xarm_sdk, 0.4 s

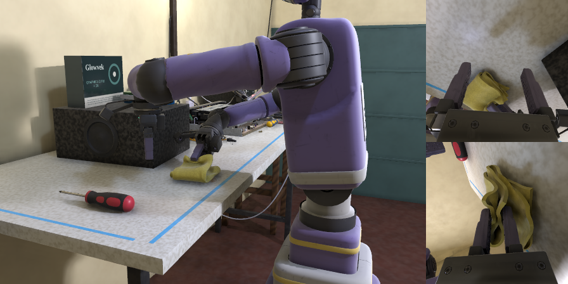R 337 -26 40, -2 89 -46, 1 -46 -89, 15. L 429 52 73, 0 1 -100, 57 -82 0, 64. Camera -61 814 298, 38 -90 -22, -92 -39 0
right.set_servo_cartesian([337.2, -25.6, 39.5, -117.1, -0.2, 1.1])
right.set_gripper_position(186)
left.set_servo_cartesian([429.1, 52.3, 72.9, -179.8, -0.2, 34.5])
left.set_gripper_position(803)

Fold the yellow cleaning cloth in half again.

right.set_servo_cartesian([336.7, -23.3, 44.5, -117.1, 0.0, 1.1])
right.set_gripper_position(523)
left.set_servo_cartesian([429.1, 52.1, 72.9, -179.8, -0.2, 34.5])
